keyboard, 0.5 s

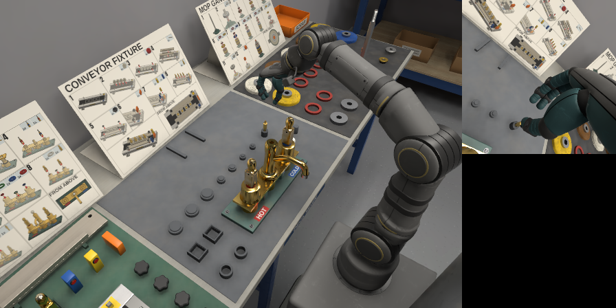R 99 561 745, 2 100 -2, -71 3 70, 22, tips 13 22 104, 20 56 105, 5 57 105. Base. Camera 779, 0 72 69, 100 1 0

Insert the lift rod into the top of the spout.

> d3 f96 w63 i1 e5 j1 thumb -1 -10 2 index 1 6 2 middle 0 5 2
